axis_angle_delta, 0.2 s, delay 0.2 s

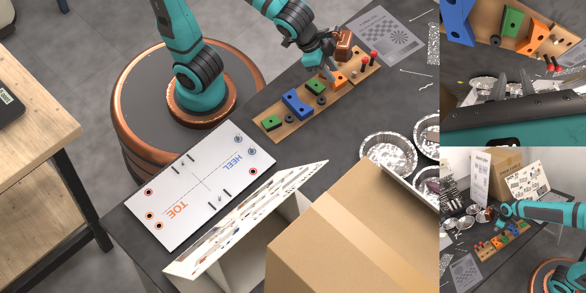R 532 -2 117, 54 13 -83, -25 97 -1, 28. Camera 861 -1051 1528, -29 42 -86, 85 52 -4

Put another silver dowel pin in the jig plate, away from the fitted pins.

position: 2.9 8.0 -1.8; rotation: 0.05 -0.02 1.00 14.5
